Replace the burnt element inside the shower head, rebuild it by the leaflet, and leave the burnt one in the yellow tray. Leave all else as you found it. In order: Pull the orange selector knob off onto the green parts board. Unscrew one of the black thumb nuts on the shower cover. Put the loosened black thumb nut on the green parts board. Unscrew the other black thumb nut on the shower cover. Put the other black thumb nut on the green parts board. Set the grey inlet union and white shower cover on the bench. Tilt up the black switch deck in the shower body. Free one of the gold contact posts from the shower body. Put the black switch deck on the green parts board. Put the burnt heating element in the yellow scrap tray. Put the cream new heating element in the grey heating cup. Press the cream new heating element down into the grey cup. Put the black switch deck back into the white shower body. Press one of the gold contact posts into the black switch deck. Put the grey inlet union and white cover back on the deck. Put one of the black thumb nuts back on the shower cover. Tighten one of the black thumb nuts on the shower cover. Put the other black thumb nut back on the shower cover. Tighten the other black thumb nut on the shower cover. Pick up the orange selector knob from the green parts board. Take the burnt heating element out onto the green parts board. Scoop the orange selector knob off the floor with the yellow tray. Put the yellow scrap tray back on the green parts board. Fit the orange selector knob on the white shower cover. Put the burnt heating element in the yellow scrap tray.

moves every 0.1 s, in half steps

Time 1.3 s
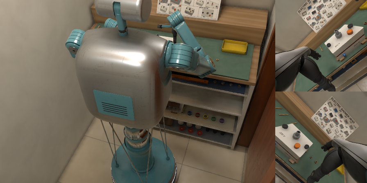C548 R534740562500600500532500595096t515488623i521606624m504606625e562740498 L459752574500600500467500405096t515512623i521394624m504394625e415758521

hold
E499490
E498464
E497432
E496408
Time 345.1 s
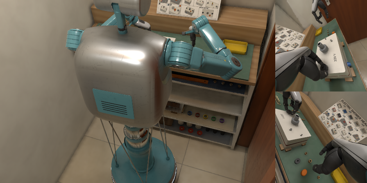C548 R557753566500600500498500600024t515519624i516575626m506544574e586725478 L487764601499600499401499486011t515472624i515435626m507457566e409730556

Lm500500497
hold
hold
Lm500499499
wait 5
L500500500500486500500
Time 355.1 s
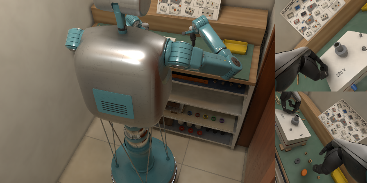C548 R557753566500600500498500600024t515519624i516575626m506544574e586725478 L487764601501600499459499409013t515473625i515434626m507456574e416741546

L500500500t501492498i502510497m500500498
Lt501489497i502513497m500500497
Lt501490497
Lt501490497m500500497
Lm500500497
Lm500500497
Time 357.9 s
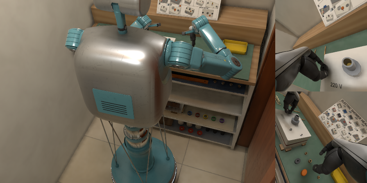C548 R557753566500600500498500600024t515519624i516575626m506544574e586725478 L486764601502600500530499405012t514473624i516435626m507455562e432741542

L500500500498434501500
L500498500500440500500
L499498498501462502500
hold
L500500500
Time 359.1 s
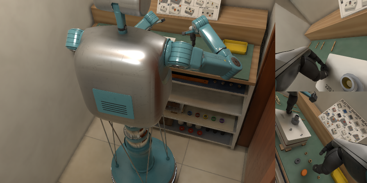C548 R557753566500600500498500600024t515519624i516575626m506544574e586725478 L486764601501600500560499420013t515473624i516436626m507455562e443736542

L500496500e495494509
L500500500e502500499
hold
hold
Lt502488498
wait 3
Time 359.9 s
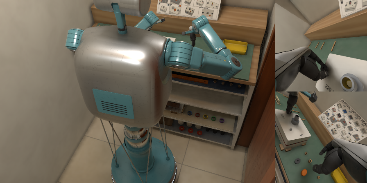C548 R557753566500600500498500600024t515519624i516575626m506544574e586725478 L486764601501600500561499420014t515474625i516435626m507455562e443736541

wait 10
Lt501494499i501506499
Lt500499500i500501500
Lt500501500i500499500
Lt500502500i500498500
Lt500502500i500498500
Lt500503500i500497500
Lt501505499i500494499m500501504
Lt501502499i500496499m500502507
Lm499501508
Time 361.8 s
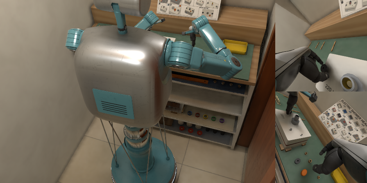C548 R557753566500600500498500600024t515519624i516575626m506544574e586725478 L486764601501600500561499420021t515478624i516429625m507457567e443736541

Lt500499500m499501507
Lm500500505
Lm500500502
Lm500500502
hold
Lm500500502
Lm500499501
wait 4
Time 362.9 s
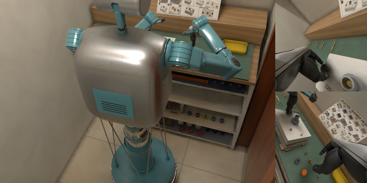C548 R557753566500600500498500600024t515519624i516575626m506544574e586725478 L486764601501600500561499420020t515478624i516429625m506456574e443736541

L500500500500514500500
L500500500500538500500
L500502500500558500500
L500502500500564500500
L502500499500564500500
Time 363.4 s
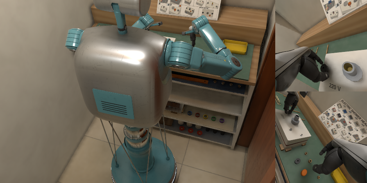C548 R557753566500600500498500600024t515519624i516575626m506544574e586725478 L486764601501600500530500405020t515478624i516429625m506456574e434740542

L501500497500564500500
L499500498499564498500
L498500501499564498500
L499500503499564498500
L500500500500564500500
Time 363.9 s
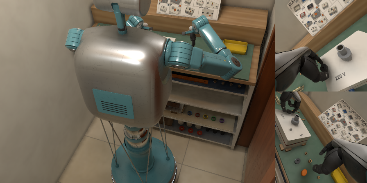C548 R557753566500600500498500600024t515519624i516575626m506544574e586725478 L487764601501600499472500404020t515478624i516429625m506456574e420742544

L500500500500562500500
L501500502499562498500
L501500502497562499500
L500498500498560501500
L498500501500558500500
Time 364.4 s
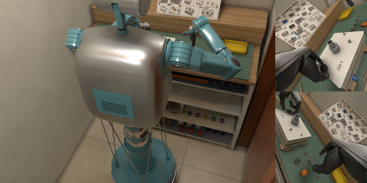C548 R557753566500600500498500600024t515519624i516575626m506544574e586725478 L487764600500600499426499433020t515478624i516429625m506456574e411738549

L500500500499558498500
L500500500499560498500
L500500500500562500500
L500500500500558500500
L500500500500536500500
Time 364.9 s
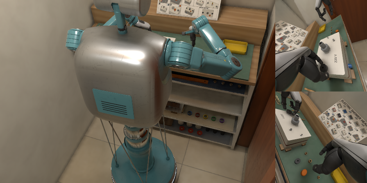C548 R557753566500600500498500600024t515519624i516575626m506544574e586725478 L487764600499600499402499480020t515478624i516429625m506456574e409732555

L501500502499514498500
hold
L500500500
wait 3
Lt500497500i500503500
Lt500495500i500504500
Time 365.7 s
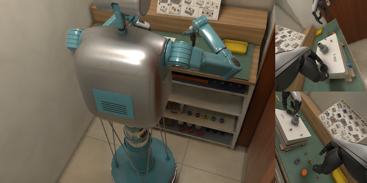C548 R557753566500600500498500600024t515519624i516575626m506544574e586725478 L487764600500600499401500486020t515477624i516429625m506456574e410731556

hold
Lt500496500i500504500
Lt500496500i500504500
Lt500501500i500504500
Lt500498499i500502499
Lt500494498i500506498m500500498
Lt501489497i501509497m500500497
Lt501490498
Li501509498m500500497
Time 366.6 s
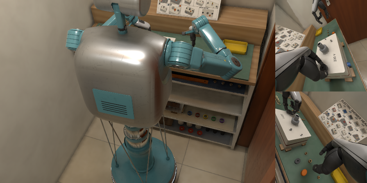C548 R557753566500600500498500600024t515519624i516575626m506544574e586725478 L487764600500600499401500486011t515472624i516434625m506456572e410731556

Lm500500497
Lm500500497
Lm500500497
hold
Lm500500497
hold
Lm500500497
hold
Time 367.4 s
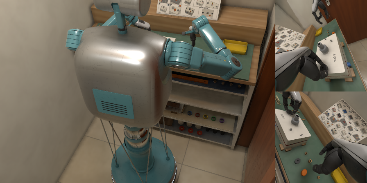C548 R557753566500600500498500600024t515519624i516575626m506544574e586725478 L487764600500600499401500486012t515472624i515434625m506456565e410731556

hold
Lm500499498
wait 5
L500500500501494502500
L500500500501470502500
L500500500500446500500
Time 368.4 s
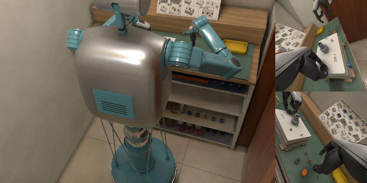C548 R557753566500600500498500600024t515519624i516575626m506544574e586725478 L487764600499600499402499478012t515472624i515434625m506455563e409732555

L500500500500434500500
L500498500500434500500
L500500500500436500500
L500500500500436500500
L500500500500436500500
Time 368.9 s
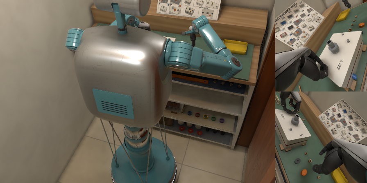C548 R557753566500600500498500600024t515519624i516575626m506544574e586725478 L487764600500600498430499428012t515472624i515434625m506455563e411738549

L500500500500436500500
L500500500500434500500
L500500500501432502500
L500500500501428502500
L500500500501426502500
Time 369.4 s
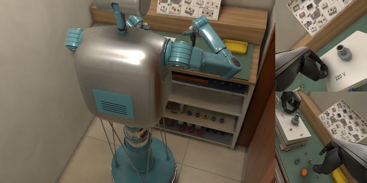C548 R557753566500600500498500600024t515519624i516575626m506544574e586725478 L487764601501600499484499401012t515472624i515434625m506455563e422742544

L500500500501424502500
L500498500501422502500
L498500501500422500500
L500500500500424500500
L500498500501442502500
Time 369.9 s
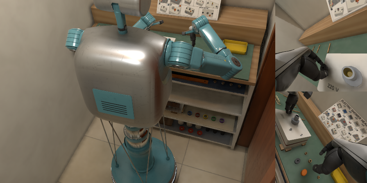C548 R557753566500600500499500600024t515519624i516575626m506544574e586725478 L487764601502600499550498414012t515472624i515435625m506455563e440738541

L500500500501472502500
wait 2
L500500500500500500500
hold
L499498498
Le493498508
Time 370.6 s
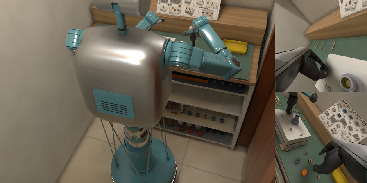C548 R557753566500600500498500600024t515519624i516575626m506544574e586725478 L487764601501600500561499421012t515472624i515434625m506455563e444737541

L499498498
L500500500e503502496
hold
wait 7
L497500499
hold
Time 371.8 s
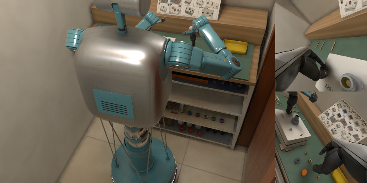C548 R557753566500600500498500600024t515519624i516575626m506544574e586725478 L486764601501600500561499421012t516472624i515434625m506455563e443737541

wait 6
Lt500495499i500505499
Lt500499500i500501500
Lt500501500i500499500
Lt500502500i500498500
L500500500t500502500i500498500
Lt500503500i500497500
hold
Lt500503500m500501504
Li500499500m500502507
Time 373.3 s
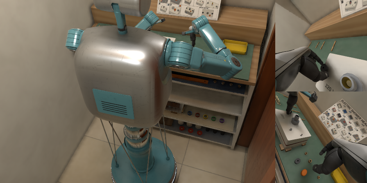C548 R557753566500600500498500600024t515519624i516575626m506544574e586725478 L486764600501600500561499421019t516476624i515430625m506455563e443737541

Li500499500m500502508
Lm500500506
Lm500499505
Lm500500502
Lm500500502
